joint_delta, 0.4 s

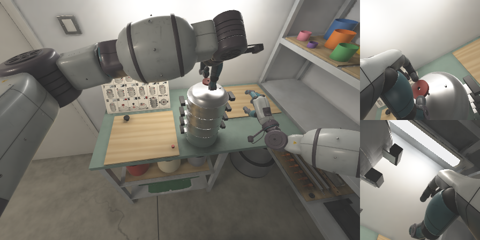R joints 67 77 -84 110 -67 -57 140, 717 -436 200, 91 0 -42, 42 0 91, 41, tips 21 16 153, 22 100 154, 9 54 92. L joints 107 10 -81 103 46 -100 90, 681 -193 354, 9 -3 -100, -99 -7 -9, 24, tips 24 -28 133, 25 -89 135, 9 -55 79. Torso joints 497. Base. Head -8 47. Camera 184 -9 683, 68 -10 -73, -14 -99 0

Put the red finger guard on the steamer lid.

R500500500500499500501501t500500500i500500500m500500500 L488489486491484501503485t500494499i501508497m500499499 B500500500
